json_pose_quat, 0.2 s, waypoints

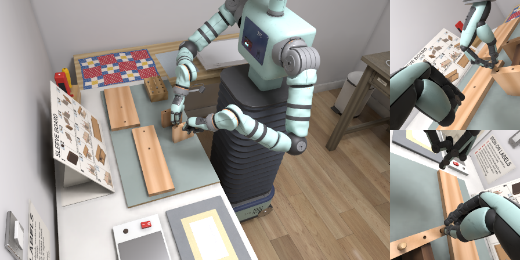R 440 99 993, 0 0 -100, 72 69 0, 0, tips 13 34 104, 20 45 105, 5 46 105. L 428 205 1021, 24 -24 -94, -83 45 -32, 0, tips 17 -37 68, 15 -39 104, 5 -37 63. Base. Camera 746 980 1867, -29 -65 -70, -93 36 5
{"right": {"position": [0.440, 0.099, 0.993], "rotation": [0.001, -0.391, -0.921, 0.000], "gripper": 0.000, "thumb": [0.013, 0.034, 0.104], "index": [0.020, 0.045, 0.105], "middle": [0.005, 0.046, 0.105]}, "left": {"position": [0.428, 0.205, 1.021], "rotation": [0.042, -0.497, 0.851, -0.166], "gripper": 0.000, "thumb": [0.017, -0.037, 0.068], "index": [0.015, -0.039, 0.104], "middle": [0.005, -0.037, 0.063]}, "base": [0.000, 0.000, 0.000]}

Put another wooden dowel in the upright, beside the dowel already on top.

{"right": {"position": [0.439, 0.099, 0.989], "rotation": [0.002, -0.391, -0.921, -0.001], "thumb": [0.013, 0.041, 0.102], "index": [0.019, 0.042, 0.104], "middle": [0.005, 0.042, 0.103]}, "left": {"rotation": [0.042, -0.496, 0.851, -0.166], "index": [0.014, -0.040, 0.105]}}
